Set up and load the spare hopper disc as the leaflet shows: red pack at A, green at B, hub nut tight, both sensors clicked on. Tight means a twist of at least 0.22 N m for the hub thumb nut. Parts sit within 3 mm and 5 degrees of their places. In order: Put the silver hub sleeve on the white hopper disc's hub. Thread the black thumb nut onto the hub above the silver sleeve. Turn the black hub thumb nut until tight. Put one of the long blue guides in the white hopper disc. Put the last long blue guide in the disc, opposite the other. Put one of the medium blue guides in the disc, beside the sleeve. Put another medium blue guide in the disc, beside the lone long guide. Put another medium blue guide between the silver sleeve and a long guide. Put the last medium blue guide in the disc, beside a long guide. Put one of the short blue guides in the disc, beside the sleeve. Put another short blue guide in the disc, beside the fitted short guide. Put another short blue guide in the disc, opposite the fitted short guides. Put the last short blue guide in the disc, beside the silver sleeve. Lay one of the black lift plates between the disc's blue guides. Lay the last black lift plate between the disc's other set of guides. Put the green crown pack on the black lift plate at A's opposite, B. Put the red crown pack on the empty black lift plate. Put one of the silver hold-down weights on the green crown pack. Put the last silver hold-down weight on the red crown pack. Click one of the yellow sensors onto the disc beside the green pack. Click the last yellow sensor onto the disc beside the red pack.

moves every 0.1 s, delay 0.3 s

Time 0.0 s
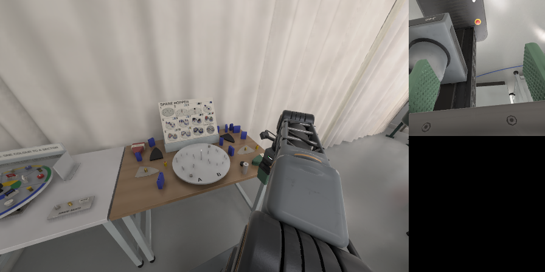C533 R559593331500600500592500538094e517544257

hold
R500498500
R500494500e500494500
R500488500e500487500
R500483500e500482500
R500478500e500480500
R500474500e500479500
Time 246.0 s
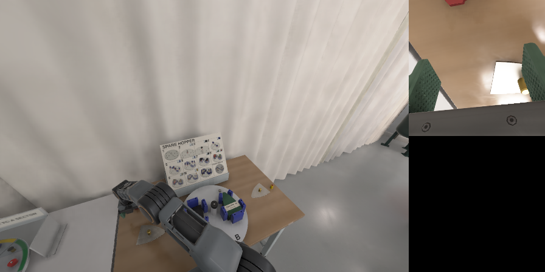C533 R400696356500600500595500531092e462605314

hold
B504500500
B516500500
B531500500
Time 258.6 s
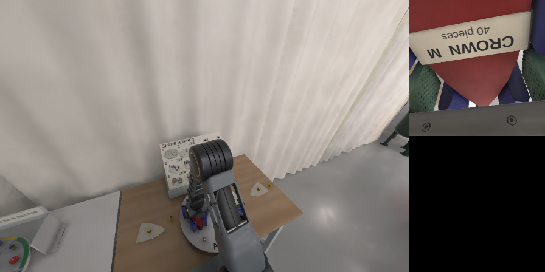C533 R490690348500600499593500537092e503562319

R452497494500510500500
R449507494500512500500
R450512492500512500460
R449512492500512501460
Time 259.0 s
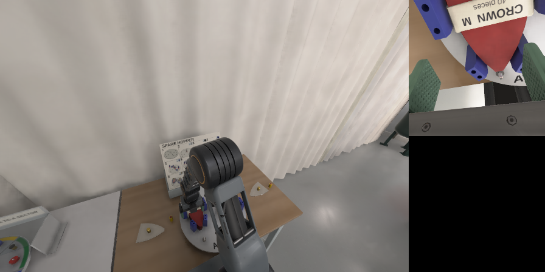C533 R481676346500600500595500531092e504554308

R448513492500513501468
R447513492500512501500
R446513492500512501500
R448514491500512501500
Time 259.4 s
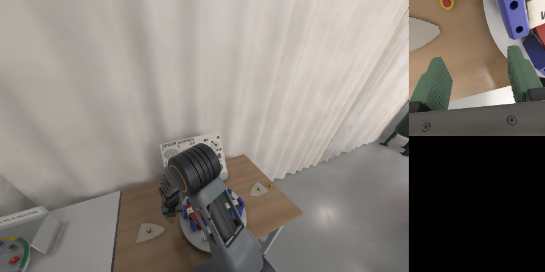C533 R459680343501600500599499513058e491560308

R453517492500512501500
R459521494500510501500
R475525496500506500500
R490527498
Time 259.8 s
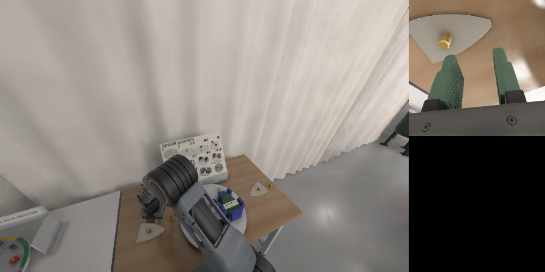C533 R436686339500600500600500494035e478570307

R498523499
R500516499500500501500
R500508499
hold
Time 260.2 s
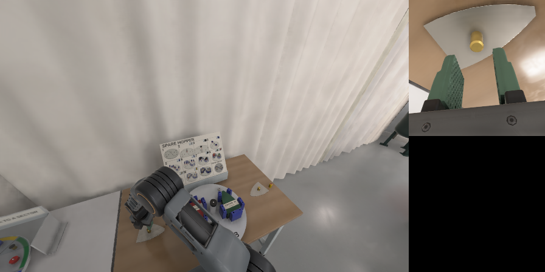C533 R424696338501600500599499484035e469581308

hold
R501507500
R501513500
R500516500
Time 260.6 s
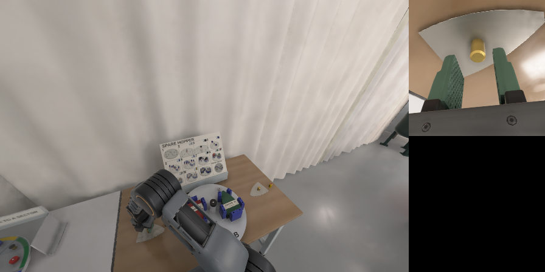C533 R424700337500600500599500484035e468583309

R500515500
R501513499
R500509500
hold
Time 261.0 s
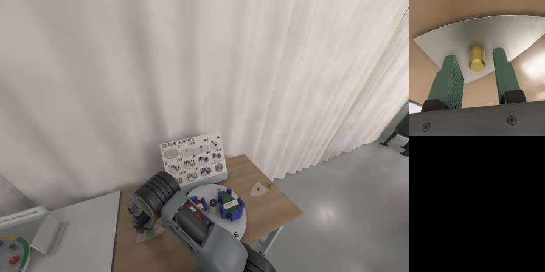C533 R424705337500600500599500484035e466587310

R500501500
R500500500500500500474
hold
hold
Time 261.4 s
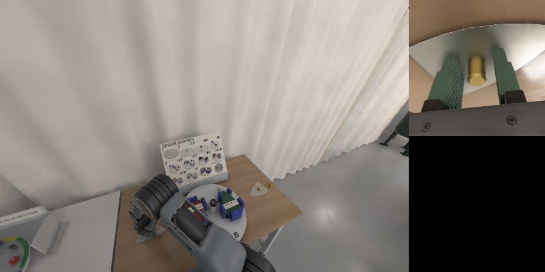C533 R424709337500600500599500484035e465590311

hold
hold
hold
hold
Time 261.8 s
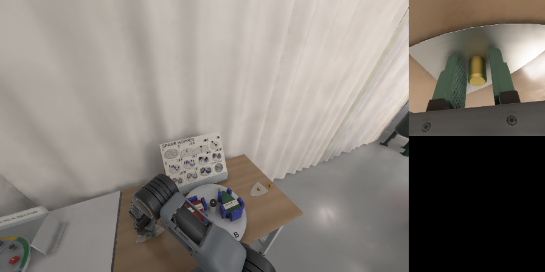C533 R424709337500600500599500484024e465590311

hold
R500498500
R501489500
R501477500500498500500
R504466501500493500500
R509459503500489500500
